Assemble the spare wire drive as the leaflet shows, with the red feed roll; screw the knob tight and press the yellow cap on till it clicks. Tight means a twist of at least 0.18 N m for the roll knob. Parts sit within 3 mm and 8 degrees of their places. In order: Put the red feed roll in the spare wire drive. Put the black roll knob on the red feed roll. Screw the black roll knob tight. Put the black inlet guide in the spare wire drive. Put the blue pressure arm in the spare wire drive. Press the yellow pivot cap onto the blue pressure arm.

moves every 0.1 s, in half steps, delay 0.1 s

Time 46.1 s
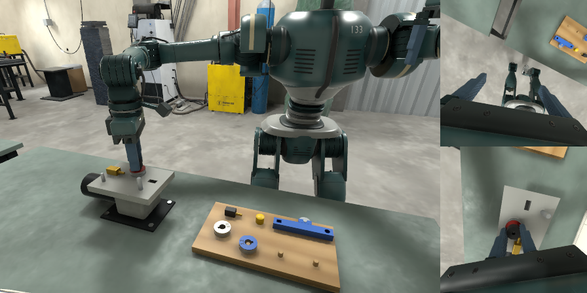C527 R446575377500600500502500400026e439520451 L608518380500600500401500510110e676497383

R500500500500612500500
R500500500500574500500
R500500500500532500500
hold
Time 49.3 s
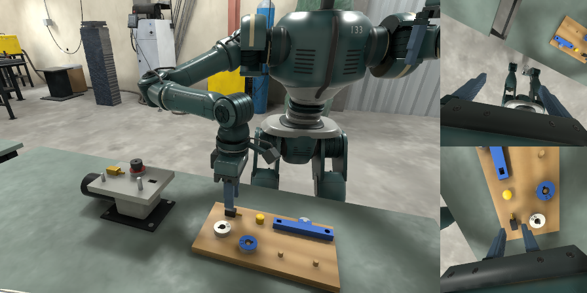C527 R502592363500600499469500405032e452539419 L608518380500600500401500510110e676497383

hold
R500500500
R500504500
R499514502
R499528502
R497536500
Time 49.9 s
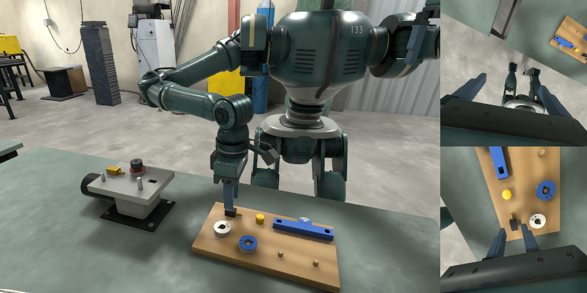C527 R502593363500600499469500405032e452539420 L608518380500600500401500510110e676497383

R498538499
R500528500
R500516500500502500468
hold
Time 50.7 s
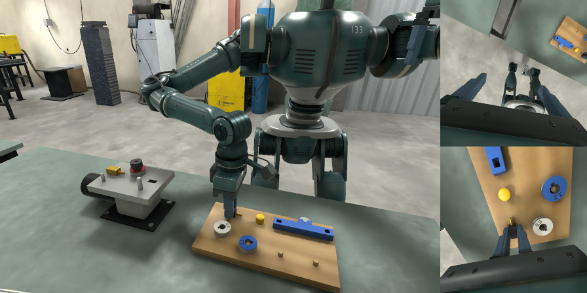C527 R502601363500600500468500405015e453542420 L608518380500600500401500510110e676497383

R500496500
R498482499
R498462499500496500500
R496440499500478500500
R493428499500456500500
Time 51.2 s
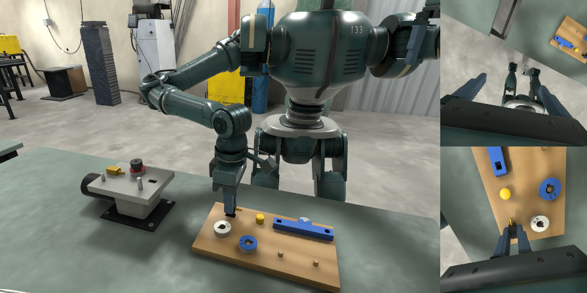C527 R501595363500600499470500405015e453540420 L608518380500600500401500510110e676497383

R485428503500432500500
R478434505502416501500
R478450505502424501500
R480466502500442500500
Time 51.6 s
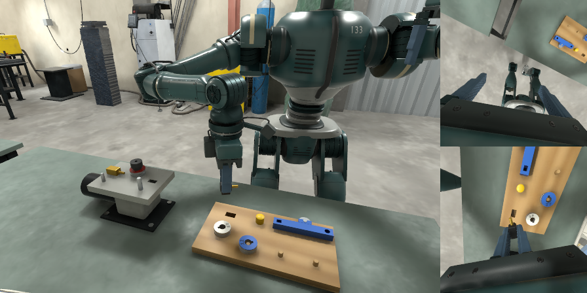C527 R498581364500600500520500402015e450534420 L608518380500600500401500510110e676497383

R489484501500466500500
hold
hold
hold
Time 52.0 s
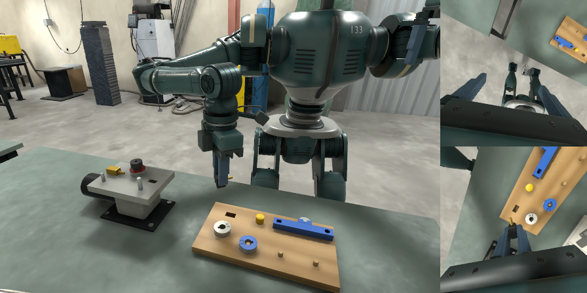C527 R496578364500600500539500408015e449532422 L608518380500600500401500510110e676497383

R492488501500476500500
R479476503500446500500
R466464506500418500500
R458460507501402498500
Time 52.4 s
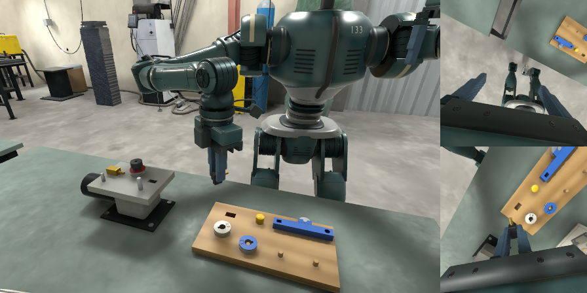C527 R493575364500600500561500421015e448530423 L608518380500600500401500510110e676497383

R454460506501394498500
R451466503500390500500
R448470504499390502500e486474527
R445472507500390500500
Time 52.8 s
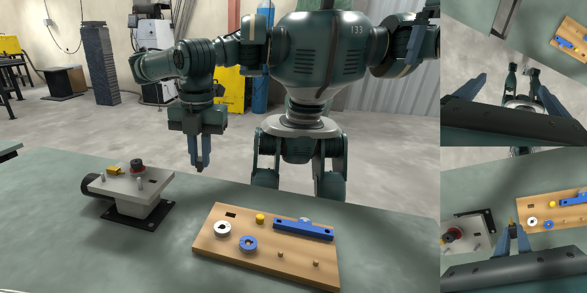C527 R483567365500600500599500484015e445526427 L608518380500600500401500510110e676497383

R442476507500390500500
R440480507500390500500
R435484506500390500500
R430492507500392500500
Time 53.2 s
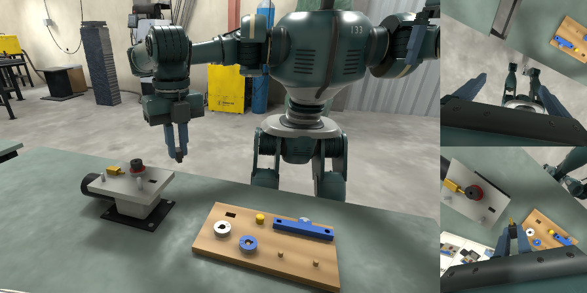C527 R471562366500600500581499558015e442522434 L608518380500600500401500510110e676497383

R427518507500408500500
R431546508499430502500
R458562507500460503500
R486560501
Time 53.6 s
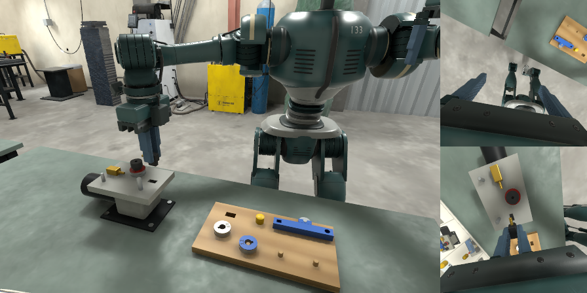C527 R457567368500600500535500594015e441521440 L608518380500600500401500510110e676497383

R500540497500496500500
R501522498
R502508501
R502504501
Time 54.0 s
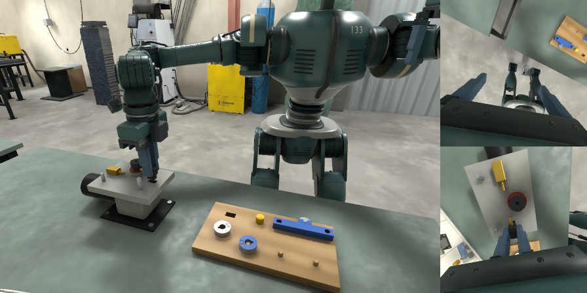C527 R456575368500600501531500595015e441522441 L608518380500600500401500510110e676497383

hold
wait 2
R498504499
R498510499
R498514499
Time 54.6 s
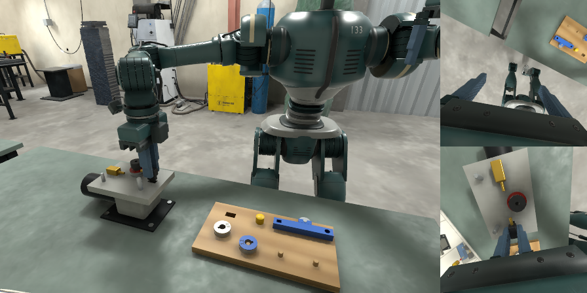C527 R456576368500600500532500595015e441522441 L608518380500600500401500510110e676497383

R500514500
R500512500
R500512500
hold
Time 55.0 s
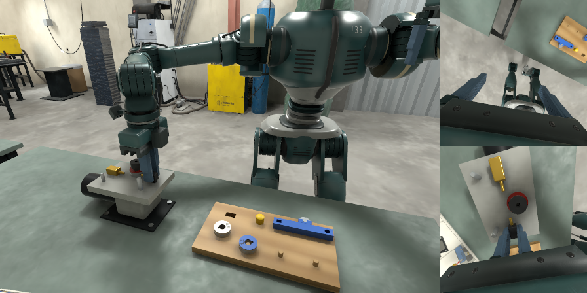C527 R456579368500600500532500595015e441523441 L608518380500600500401500510110e676497383

hold
hold
R500504500
R500508500500500500515
R500508500500500500510
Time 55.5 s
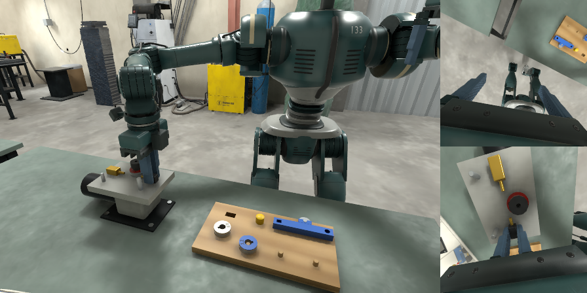C527 R456580368500600500532500595015e441523441 L608518380500600500401500510110e676497383

hold
hold
R503496500
R500480500
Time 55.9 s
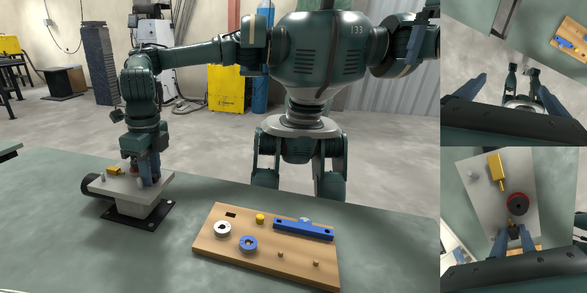C527 R456580368500600500532500595025e441523441 L608518380500600500401500510110e676497383

R501462498
R519444495500500500506
R549438491500500500505
R585452482
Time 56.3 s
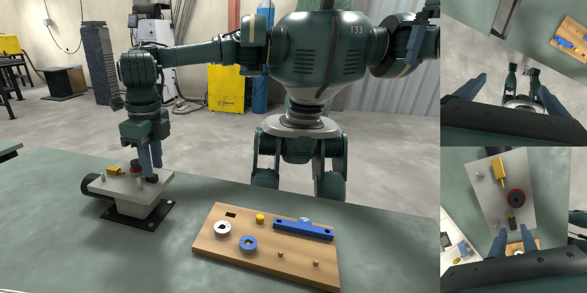C527 R459572367500600500532500595031e441522441 L608518380500600500401500510110e676497383

R611474472e520508431
R628492468e528512419
R632498469500500500503
R634502470
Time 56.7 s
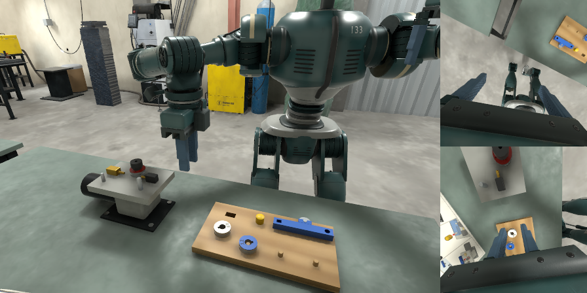C527 R482567361500600500532500595030e444524428 L608518380500600500401500510110e676497383

R631504470500500500503
R632512469
R632518469
R628522471
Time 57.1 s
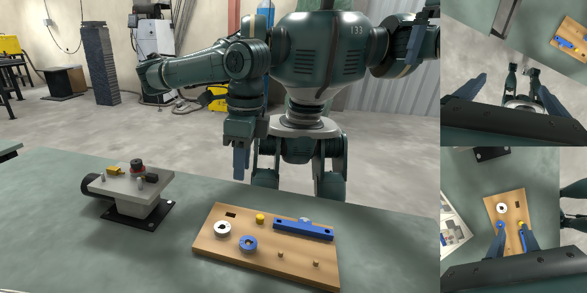C527 R510568355499600500532500595034e456528409 L608518380500600500401500510110e676497383

R622526471
R621538473
R617550475500498497505
R600568479
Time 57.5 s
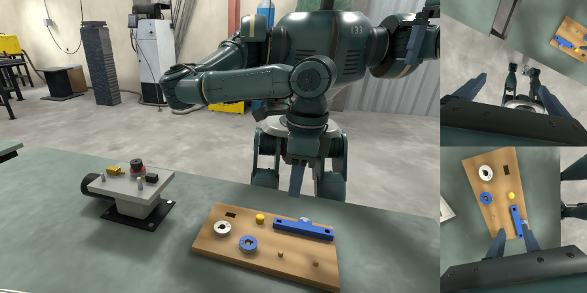C527 R535575349499600501531500595034e473532393 L608518380500600500401500510110e676497383

R578576481
R544568487498500499497
R519548492
R504530498
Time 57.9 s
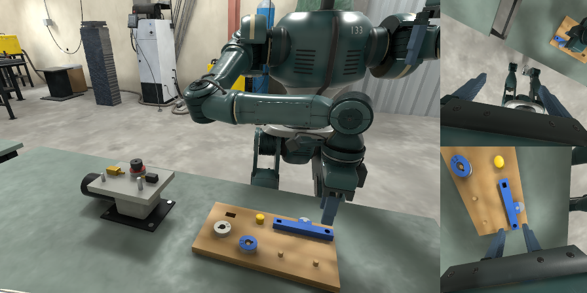C527 R549589346500600501531499595036e487539388 L608518380500600500401500510110e676497383

R500516500
hold
hold
R500500500
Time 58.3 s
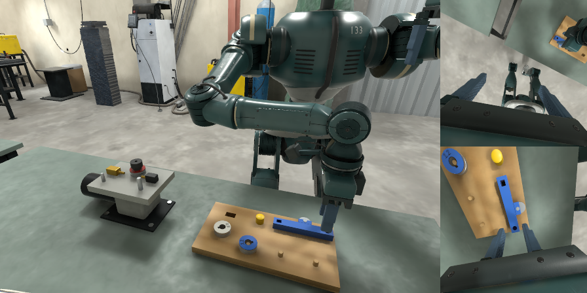C527 R550592346500600500531500595036e487540388 L608518380500600500401500510110e676497383

hold
R500502500
R502514501
R502530501
R503538503
R502536501
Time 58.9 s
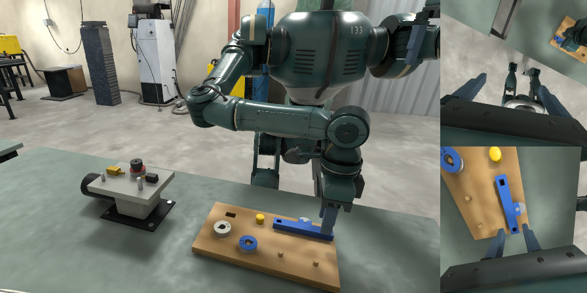C527 R550595346500600500531500595036e488542389 L608518380500600500401500510110e676497383

R502526501
R500516500
hold
R500502500
